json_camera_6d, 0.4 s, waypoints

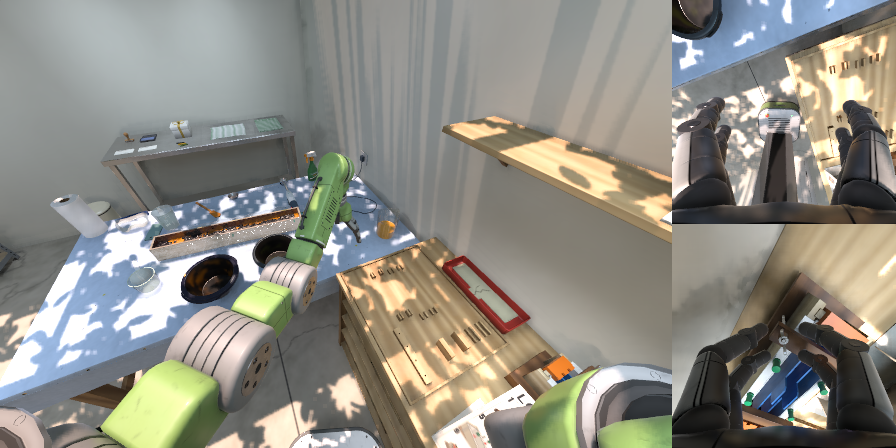R 790 515 463, 0 73 68, -52 58 -62, 33, tips 19 -25 147, 18 24 146, -18 25 146, -18 -24 146. L 1 43 754, 0 73 68, 100 -4 4, 126, tips 18 74 147, 18 -74 147, -18 -74 147, -18 74 147. Base. Camera 849, 0 -73 -68
{"right": {"position": [0.790, 0.515, 0.463], "rotation": [0.853, 0.356, -0.382, -0.522, 0.582, -0.624], "gripper": 0.033, "thumb": [0.019, -0.025, 0.147], "index": [0.018, 0.024, 0.146], "middle": [-0.018, 0.025, 0.146], "ring": [-0.018, -0.024, 0.146]}, "left": {"position": [0.001, 0.043, 0.754], "rotation": [-0.056, -0.682, 0.729, 0.998, -0.039, 0.040], "gripper": 0.126, "thumb": [0.018, 0.074, 0.147], "index": [0.018, -0.074, 0.147], "middle": [-0.018, -0.074, 0.147], "ring": [-0.018, 0.074, 0.147]}, "base": [0.000, 0.000, 0.000]}

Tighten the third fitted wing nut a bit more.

{"right": {"position": [0.790, 0.517, 0.466], "rotation": [0.853, 0.356, -0.383, -0.523, 0.582, -0.622], "gripper": 0.030, "thumb": [0.019, -0.022, 0.147], "index": [0.018, 0.022, 0.146], "middle": [-0.018, 0.023, 0.146], "ring": [-0.018, -0.022, 0.146]}, "left": {"position": [0.000, 0.043, 0.754], "rotation": [-0.056, -0.683, 0.728, 0.998, -0.040, 0.039], "gripper": 0.126, "thumb": [0.018, 0.074, 0.147], "index": [0.018, -0.074, 0.147], "middle": [-0.018, -0.074, 0.147], "ring": [-0.018, 0.074, 0.147]}, "base": [0.000, 0.000, 0.000]}
